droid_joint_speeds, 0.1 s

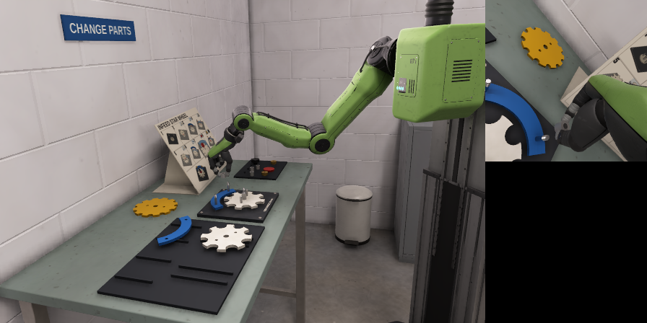R joints 27 22 88 -89 16, 576 -371 92, -17 -14 -98, 90 -44 -9, 4, tips 15 33 124, 16 60 125, 7 44 63, -10 43 56. Torso joints 785. Base. Camera 805 878 512, -23 -93 -29, -97 25 -5

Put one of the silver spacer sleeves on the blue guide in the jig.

[0.04, -0.31, 0.04, 0.23, -0.54, 1.00, 0.000, 0.000, 0.000, 0.000, 0.000, 0.000, 0.000, 0.000, 0.000, 0.000, 0.000, 0.000, 0.000, 0.000, 0.000, 0.00]
